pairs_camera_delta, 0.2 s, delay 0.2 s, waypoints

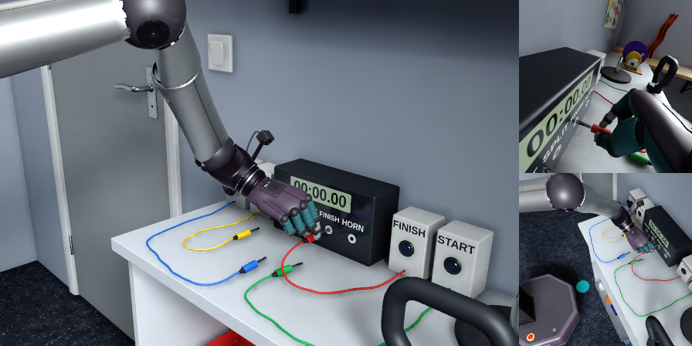R 97 113 970, 48 80 37, 65 -3 -76, 2, tips 16 33 124, 16 56 126, 6 45 63, -10 43 56, -22 42 51. Camera 469, 0 -95 -32

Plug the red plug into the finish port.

position x=+1 y=-1 z=+2 rotation rx=+0.0 ry=+0.1 rz=+0.1 grip=-2 thumb thumb_x=+2 thumb_y=+14 thumb_z=-4 index index_x=+2 index_y=-13 index_z=-5 middle middle_x=+0 middle_y=+0 middle_z=+0 ring ring_x=+0 ring_y=+0 ring_z=+0 little little_x=+1 little_y=+0 little_z=+1
